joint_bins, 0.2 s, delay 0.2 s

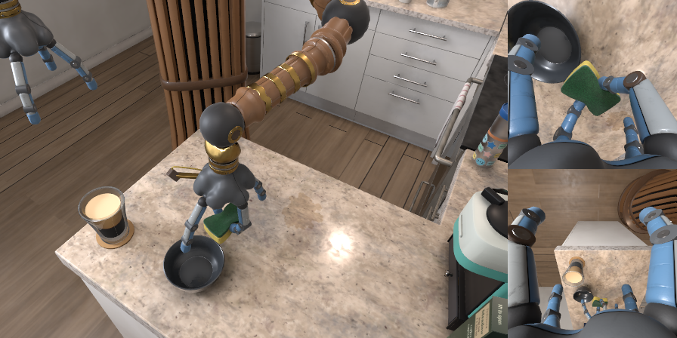R joints 85 94 -78 130 101 -97 -44, 474 -418 309, 0 0 -100, 0 100 0, 195, tips 0 -110 179, 109 0 179, 0 109 179, -109 0 179. L joints 13 83 -96 71 -96 80 -91, 783 -37 96, 3 -2 -100, -87 -50 -2, 33, tips 0 26 178, 116 0 177, 0 -26 177, -115 0 177. Torso joints 430. Camera 1288 -86 800, -67 15 -72, 21 98 1

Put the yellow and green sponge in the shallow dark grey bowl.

128 128 128 128 128 128 128 255 128 128 128 128 128 128 128 128 128 128 128 128 105 129 132 89 133 127 111 24 128 128 128 128 128 128 128 128 128 128 128 128 128
